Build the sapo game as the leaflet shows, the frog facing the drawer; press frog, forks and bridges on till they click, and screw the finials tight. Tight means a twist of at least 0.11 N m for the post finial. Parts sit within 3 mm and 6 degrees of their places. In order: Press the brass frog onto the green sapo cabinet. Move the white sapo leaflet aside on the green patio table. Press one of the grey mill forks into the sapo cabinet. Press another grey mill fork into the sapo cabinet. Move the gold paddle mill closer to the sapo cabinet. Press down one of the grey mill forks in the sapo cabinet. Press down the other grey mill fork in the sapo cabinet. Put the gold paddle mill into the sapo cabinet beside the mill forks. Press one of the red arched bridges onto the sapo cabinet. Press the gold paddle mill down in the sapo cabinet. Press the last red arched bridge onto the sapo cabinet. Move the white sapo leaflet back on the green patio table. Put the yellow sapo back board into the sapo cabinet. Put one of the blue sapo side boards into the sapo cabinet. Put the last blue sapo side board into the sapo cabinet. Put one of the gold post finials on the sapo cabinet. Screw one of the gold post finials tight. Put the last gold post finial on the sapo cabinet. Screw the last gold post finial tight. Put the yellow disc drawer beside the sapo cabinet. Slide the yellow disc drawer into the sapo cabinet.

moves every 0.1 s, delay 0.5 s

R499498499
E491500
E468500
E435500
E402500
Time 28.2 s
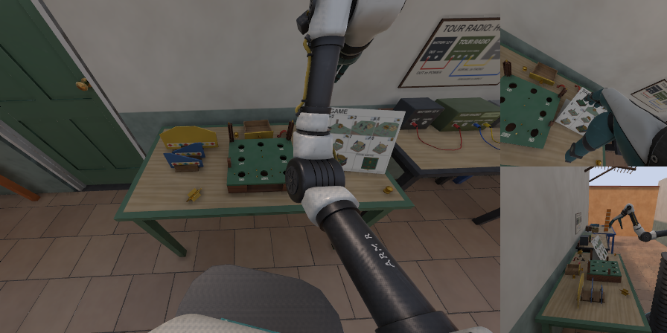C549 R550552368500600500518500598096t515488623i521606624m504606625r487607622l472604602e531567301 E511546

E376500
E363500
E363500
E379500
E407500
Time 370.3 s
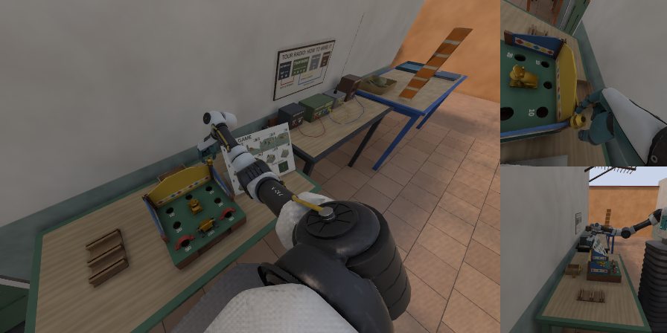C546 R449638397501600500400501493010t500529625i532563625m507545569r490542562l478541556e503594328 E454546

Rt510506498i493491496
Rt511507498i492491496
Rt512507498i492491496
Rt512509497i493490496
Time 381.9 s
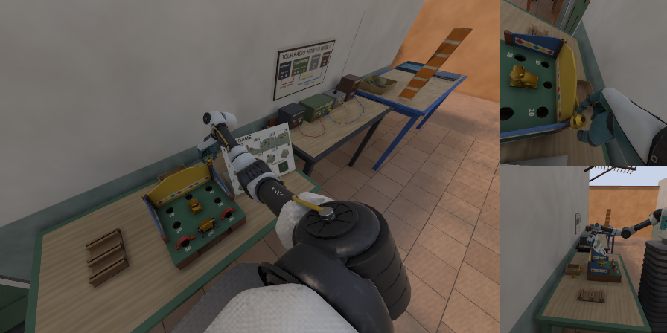C546 R449638397501600500400501493012t501527625i531564626m507545569r490542562l478541556e503594328 E454546

Rt510506499i493492497
Rt511506498i493491496
Rt512507498i493491496
Rt512509497i493490496
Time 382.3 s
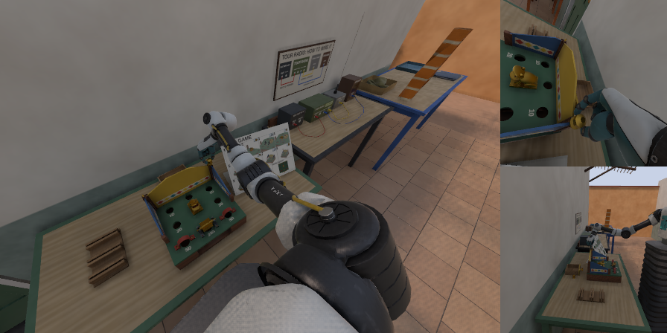C546 R449638397501600500400501493003t502534624i531559625m507545569r490542562l478541556e504594328 E454546

Rt512510497i494490496
Ri495489497
Rt508512497
Rt503499500i497501500
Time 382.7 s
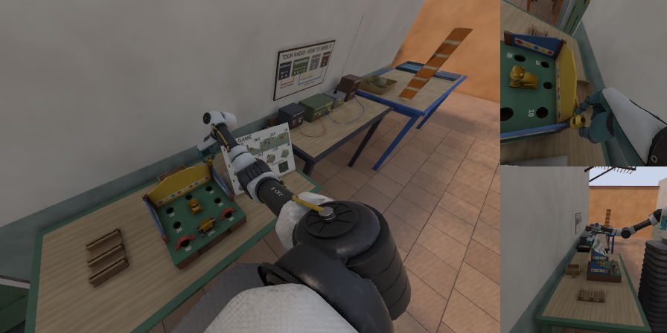C546 R449638397501600500400501493009t506530625i525563626m507545569r490542562l478541556e504594328 E454546

Rt502496500i498504500
Rt501495500i500504500
Rt495497500i506502500
Rt487501500i512498500
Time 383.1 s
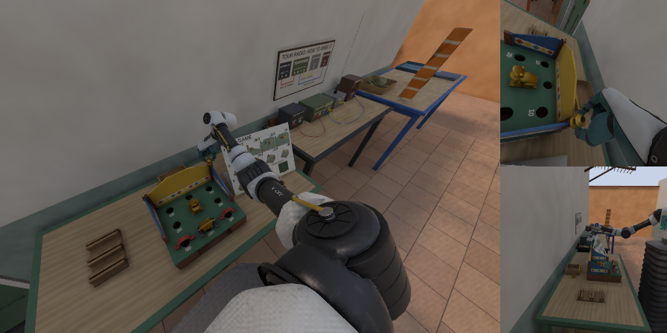C546 R449638397501600500400501493013t515528625i517565626m507545569r490542562l478541556e504594328 E454546

Rt483506499i516494499
Rt487509499i512492499
Rt495509500i504492499
Rt504511500i496490499
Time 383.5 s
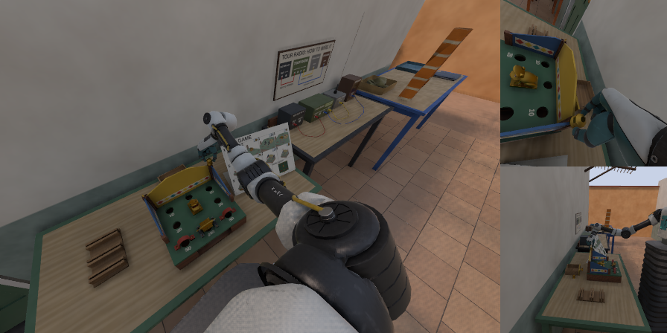C546 R449638397501600500400501493018t517524625i515568626m507545569r490542562l478541556e504594328 E454546

Rt509512499i493488497
Rt510507500i494490498
Ri494491497
Rt510505499i493492497
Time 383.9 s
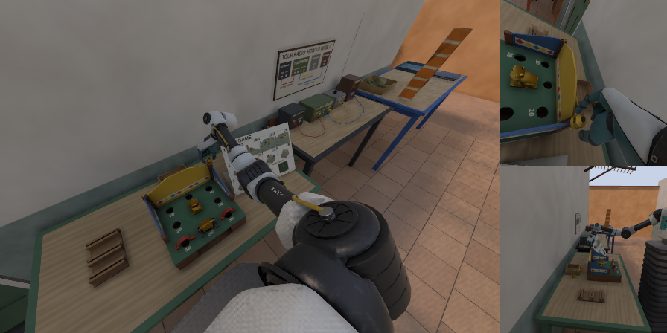C546 R449638397501600500400501493011t501528624i531563625m507545569r490542562l478541556e503594328 E454546

Rt510506498i493492496
Rt512506498i493491496
Rt512508497i493491496
Rt512509497i493490496
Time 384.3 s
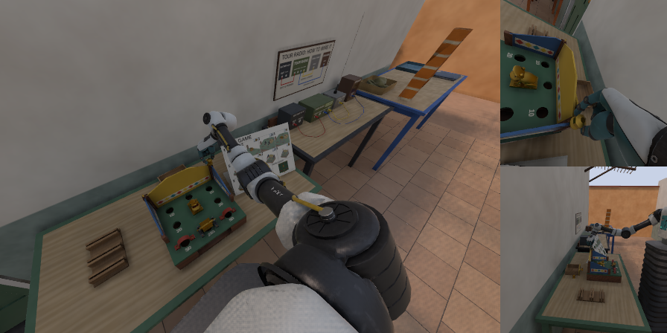C546 R449638397501600500400501493002t502535625i530559626m507545569r490542562l478541556e503594328 E454546

Rt511510497i494489496
Rt509512497
Rt504500500i497500500
Rt503497500i499503500
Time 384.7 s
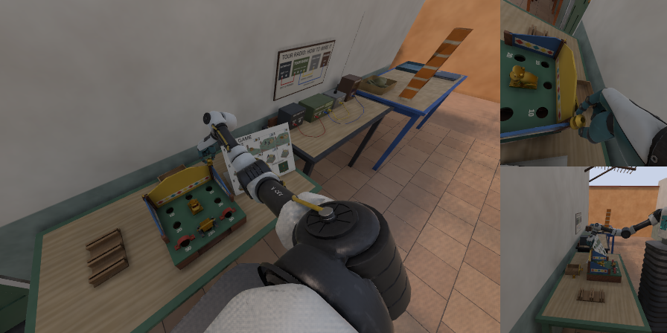C546 R449638397501600500400501493009t507530625i524563626m507545569r490542562l478541556e504594328 E454546

Rt502495500i499504500
Rt498497500i503503500
Rt490500500i510500500
Rt484505500i515496500
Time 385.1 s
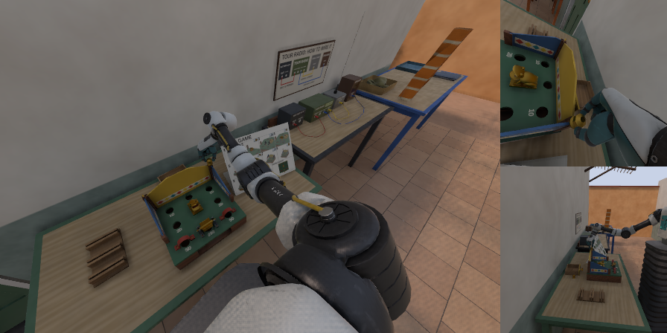C546 R449638397501600500400501493013t516527625i516565625m507545569r490542562l478541556e504594328 E454546

Rt484508499i514492499
Rt492508499i508492499
Rt501510500i499490499
Rt508511499i494489498
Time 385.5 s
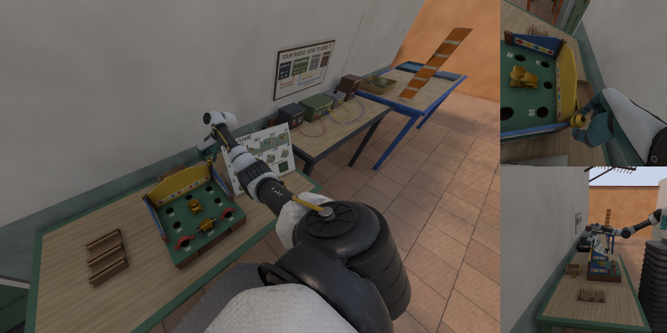C546 R449638397501600500400501493019t517523625i515569626m507545569r490542562l478541556e504594328 E454546

Rt509511499i493488497
R501499499t509506499i494491497
Rt510505499i494492497
Rt511505499i493492497
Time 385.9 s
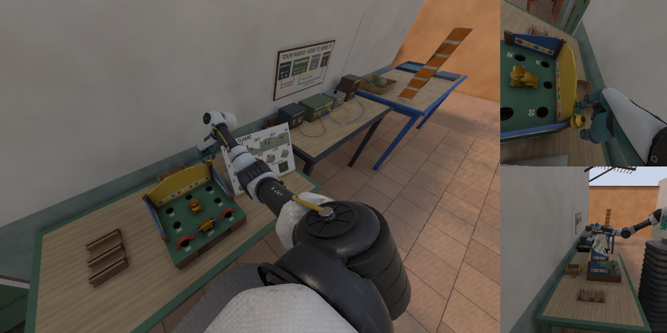C546 R449638397501600500400501493009t499530624i532562625m507545569r490542562l478541556e503594328 E454546

Rt511506498i492492496
Rt512507498i492491496
Rt512508497i492490496
Rt512510497i494489496
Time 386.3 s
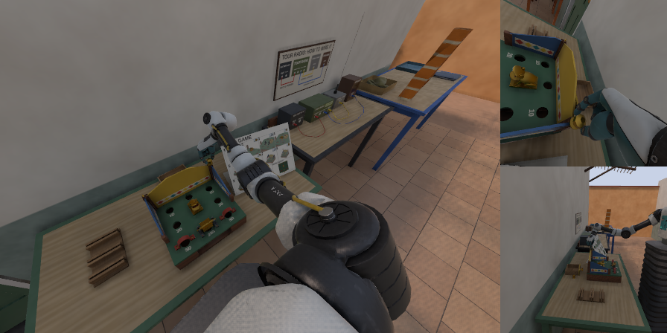C546 R449638397500600500400501493003t503534625i530560626m507545569r490542562l478541556e503593328 E454546

Ri496488497
Rt507512497
Rt502498500i498502500
R500498497t502495500i499504500
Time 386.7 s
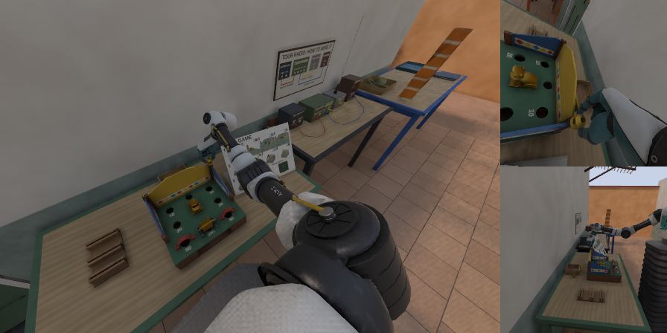C546 R449638397501600500400501493010t509529625i522564626m507545569r490542562l478541556e503593328 E454546

Rt500495500i501504500
Rt493498500i507502500
Rt486503500i513497500
Rt483507500i515493500
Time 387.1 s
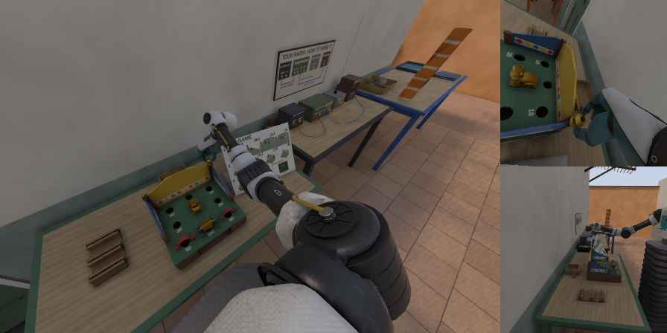C546 R449638397501600501400501493013t517528625i515565626m507545569r490542562l478541556e504593328 E454546

Rt489508499i511492499
Rt497509499i502491498
Rt506511499i496490497
Rt509512499i493488497
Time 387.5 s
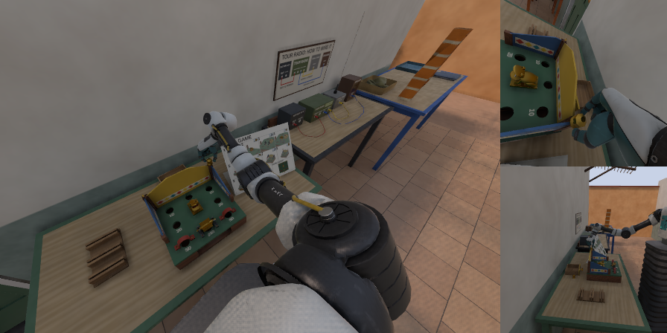C546 R449638397501600500400501493019t513523625i520569626m507545569r490542562l478541556e503594328 E454546

Rt510507500i494491498
Ri493491498
Rt510506499i493492497
Rt511506498i493491496
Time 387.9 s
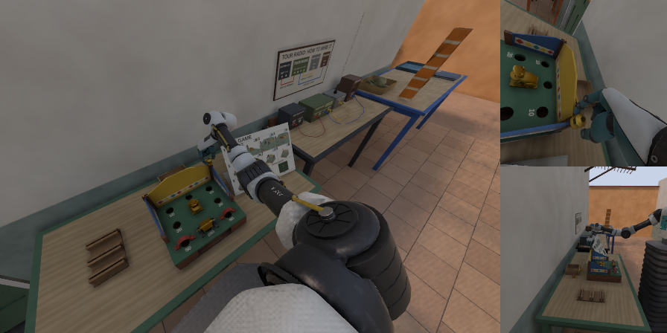C546 R449638397501600500400501493005t501533624i532560625m507545569r490542562l478541556e503594328 E454546

Rt512507498i493491496
Rt512508497i493491496
Rt511510497i493490496
Rt510511496i494489496
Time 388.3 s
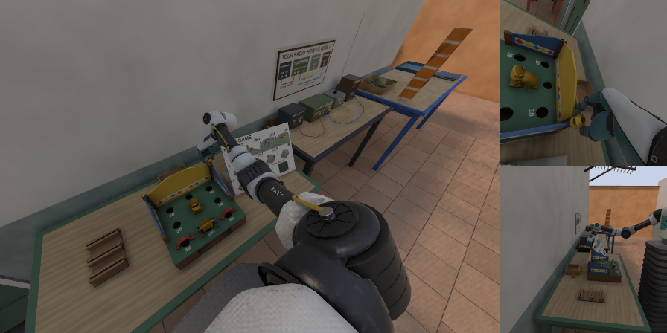C546 R449638397501600500400501493005t504533625i529561626m507545569r490542562l478541556e503594328 E454546

Rt508512497
Rt504499500i497500500
Rt502496500i498504500
Rt501496500i499504500
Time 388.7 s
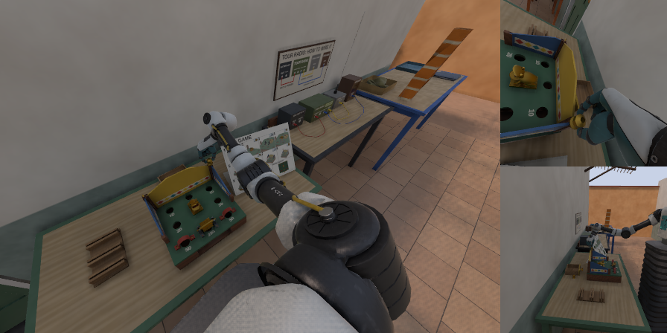C546 R449638397501600500400501493011t511528625i522564626m507545569r490542562l478541556e504594328 E454546

Rt496497500i504503500
Rt488501500i511499500
Rt484505500i516495500
Rt486508500i514492500
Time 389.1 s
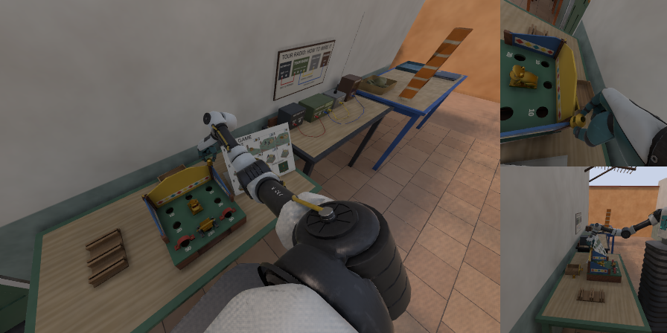C546 R449638397501600500400501493013t516527625i515565626m507545569r490542562l478541556e504594328 E454546

Rt494509499i506492499
Rt503511499i498490498
Rt508512499i493488497
Rt510507500
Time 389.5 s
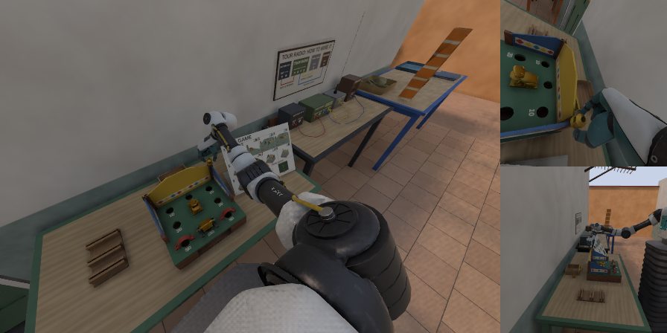C546 R449638397501600500400501493018t509524625i523568626m507545569r490542562l478541556e503594328 E454546

Ri494491497
Rt509505499i493492497
Rt510505498
Rt511506498i492492496
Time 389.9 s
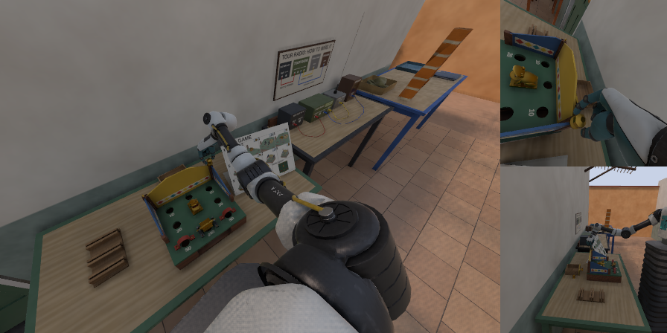C546 R449638397501600500400501493003t501534624i532559625m507545569r490542562l478541556e503594328 E454546

Rt512508497i492491496
Rt512509497i492490496
Rt511510497i494489496
Rt510512497
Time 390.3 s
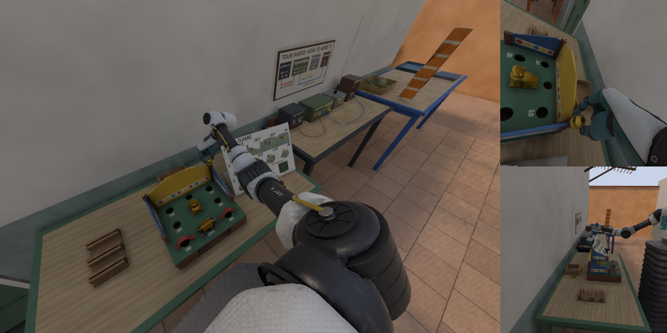C546 R449638397501600500400501493005t504533625i528561626m507545569r490542562l478541556e503594328 E454546

Rt505500500i497500500
Rt503498500i499502500
Rt502496500i499504500
Rt498497500i502503500
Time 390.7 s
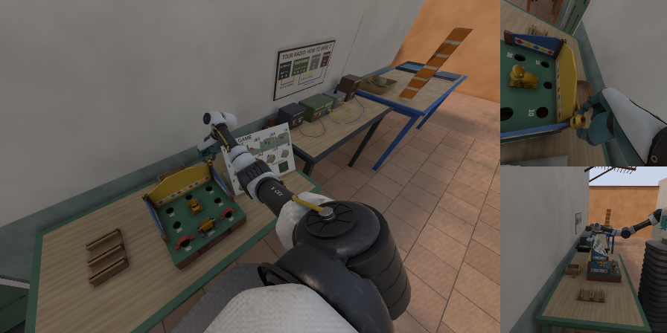C546 R449638397501600500400501493012t512528625i519564626m507545569r490542562l478541556e504594328 E454546

Rt491499500i508501500
Rt485503500i514496500
Rt484507500i515493500
Rt490508499i509492499
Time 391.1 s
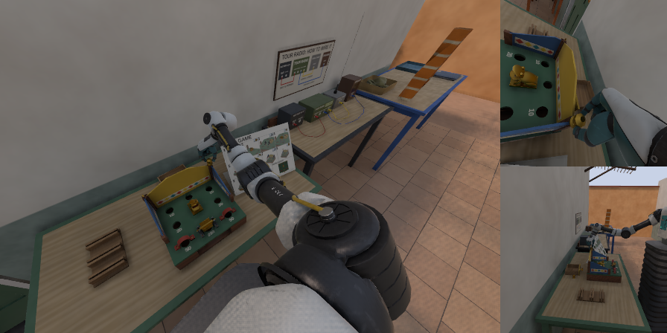C546 R449638397501600500400501493016t517526625i515567626m507545569r490542562l478541556e504594328 E454546

Rt499510499i501491498
Rt507511499i495489498
Rt509511499i493488497
Rt510506500i494491498
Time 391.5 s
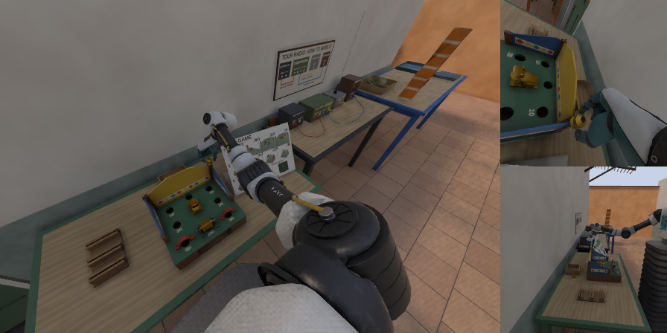C546 R449638397501600500400501493016t506525625i526567626m507545569r490542562l478541556e503594328 E454546

Ri494492497
Rt510506499i493492497
Rt511506498i492492496
Rt512507497i492491496
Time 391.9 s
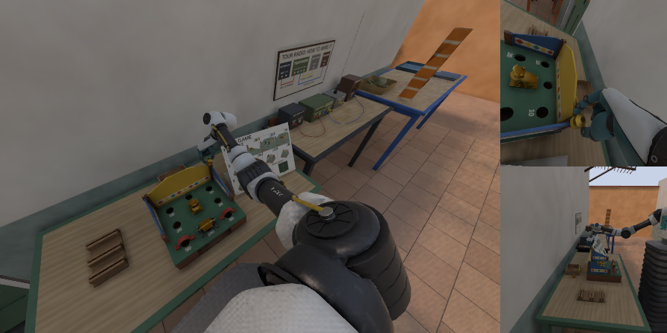C546 R449638397501600500400501493003t502534624i531559625m507545569r490542562l478541556e503594328 E454546

Rt512508497i493490496
Rt511510497i494489496
R501498498t510511497i495489496
Rt508512497
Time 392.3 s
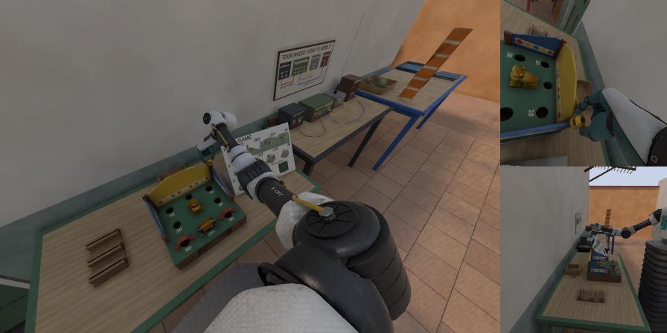C546 R449638397501600500400501493006t504532625i528561626m507545569r490542562l478541556e503594328 E454546

Rt504499500i498501500
Rt502496500i499504500
Rt500495500i500504500
Rt494497500i505502500
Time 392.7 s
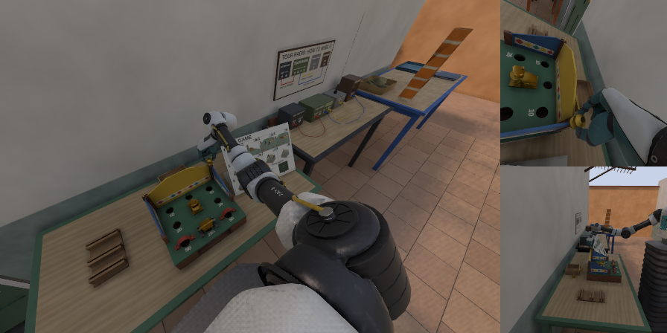C546 R449638397501600500400501493012t513528625i518564626m507545569r490542562l478541556e504594328 E454546

Rt487501500i512498500
Rt484506500i516494500
Rt487509500i512492500
Rt496509499i505492499
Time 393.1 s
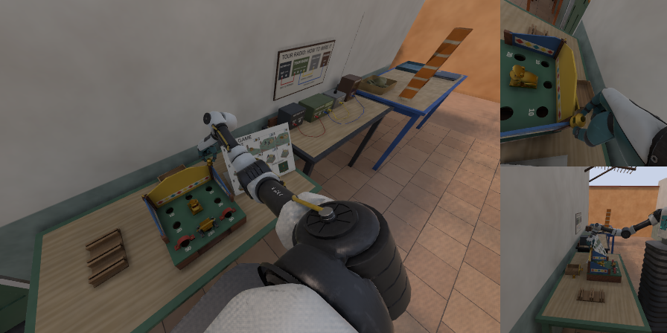C546 R449638397501600500400501493016t518525625i515567626m507545569r490542562l478541556e504594328 E454546

Rt504511499i497490498
Rt509512499i493488497
Rt509506500i493490498
Rt510506499i494491497
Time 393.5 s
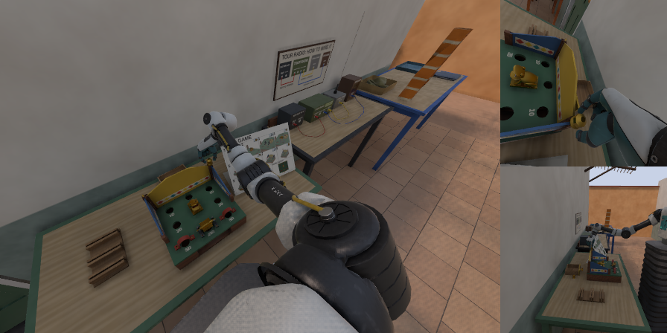C546 R449638397501600500400501493014t503526625i529565626m507545569r490542562l478541556e503594328 E454546

Rt509505499i493492497
Rt510506498i493492496
Rt511506498i492491496
Rt512508497i493490496
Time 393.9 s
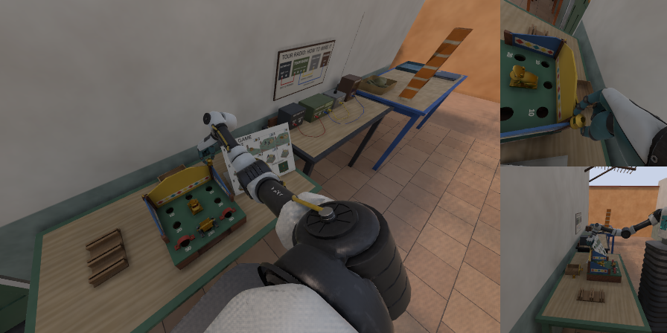C546 R449638397501600500400501493002t502535625i531559626m507545569r490542562l478541556e504594328 E454546

Rt512509497i494489496
Rt511511497i495489496
hold
Rt504500500i496500500
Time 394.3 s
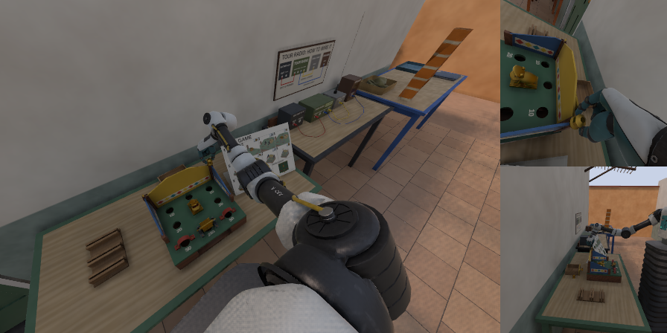C546 R449638397501600500400501493008t506531625i526563626m507545569r490542562l478541556e504594328 E454546

Rt502497500i498502500
Rt502495500i499503500
Rt497497499i503502499
Rt490499499i510500499
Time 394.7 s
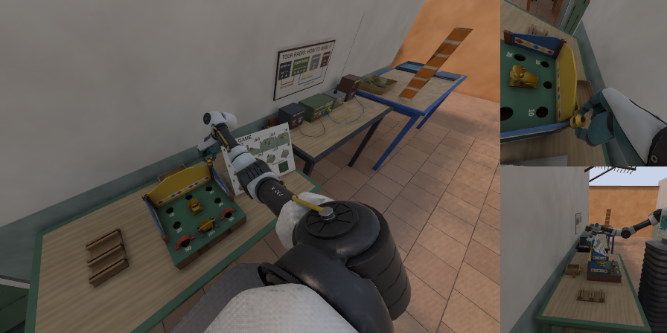C546 R449638397501600500400501493013t515528625i517565626m507545569r490542562l478541556e504594328 E454546

Rt484504500i515496500
Rt485507500i515493500
Rt492509500i508492500
Rt501510500i499491499
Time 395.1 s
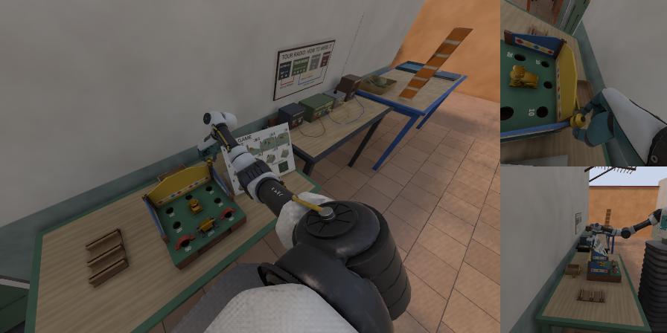C546 R449638397501600500400501493017t517525625i515567626m507545569r490542562l478541556e504594328 E454546

R500498498t507512499i493489497
Rt509511499i493488497
Rt509506499i494491497
Rt510505499i494491497
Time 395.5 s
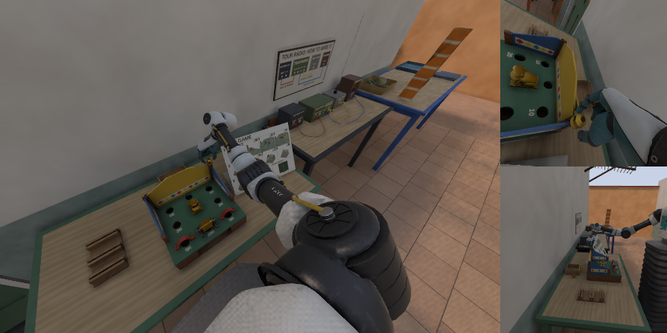C546 R449638397501600500400501493011t501528625i532563626m507545569r490542562l478541556e503594328 E454546

Rt511505499i493492497
Rt511506498i492492496
Rt512508498i492491496
Rt512509497i493490496
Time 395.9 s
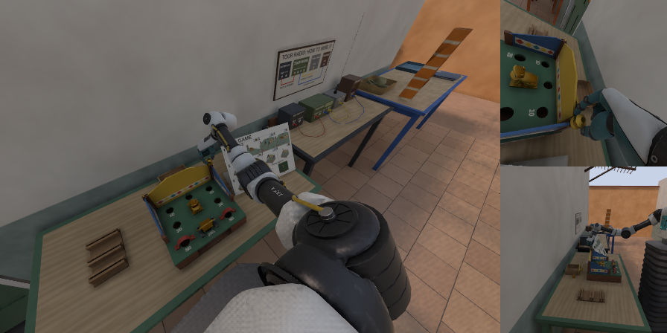C546 R449638397501600500400501493003t502535625i531559626m507545569r490542562l478541556e503594328 E454546

Rt511510497i494489496
Rt510511497i495488497
hold
Rt503498500i498502500
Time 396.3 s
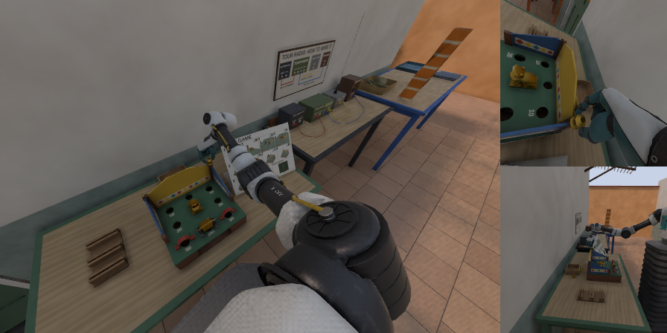C546 R449638397501600500400501493009t507530625i525563626m507545569r490542562l478541556e504594328 E454546

Rt501495499i499504499
Rt499496499i501504499
Rt493498500i507502500
Rt486503500i513498500
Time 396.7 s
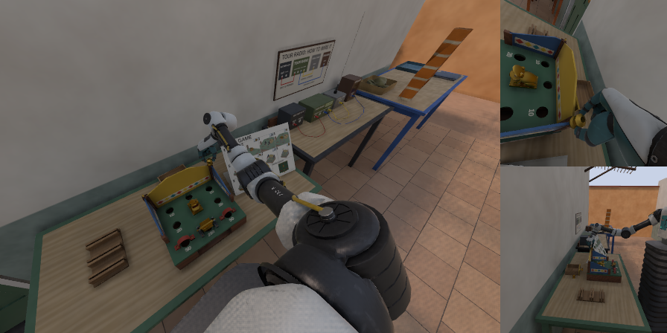C546 R449638397501600500400501493013t516527625i516565626m507545569r490542562l478541556e504594328 E454546

Rt483507500i515493500
Rt489508500i511492500
Rt498509500i503491499
Rt506511500i496489498
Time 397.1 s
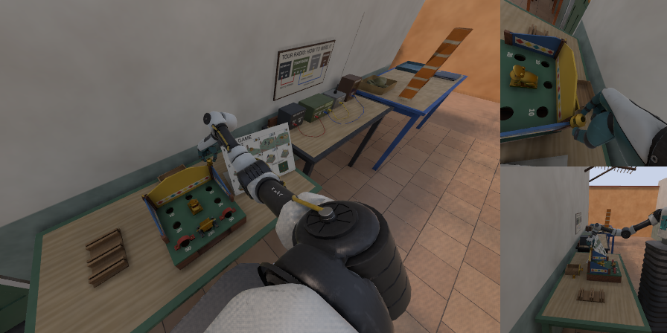C546 R449638397501600500400501493018t517523624i516568625m507545569r490542562l478541556e504594328 E454546

Rt509512499i493488497
Rt509506500i493491498
Rt509505499i493492497
Rt509505499
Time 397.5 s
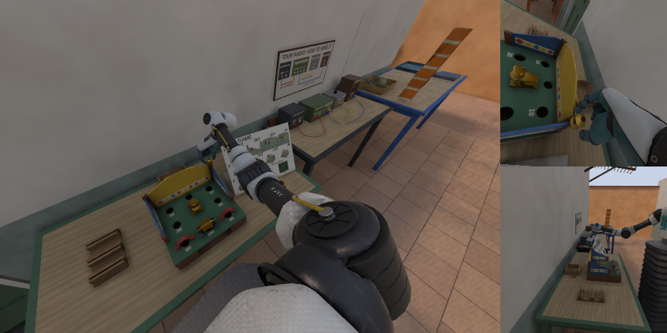C546 R449638397501600500400501493009t500530625i532562626m507545569r490542562l478541556e503594328 E454546

Rt510506498i493491496
Rt511507498i492491496
Rt512508497i492491496
Rt512510497i493490496
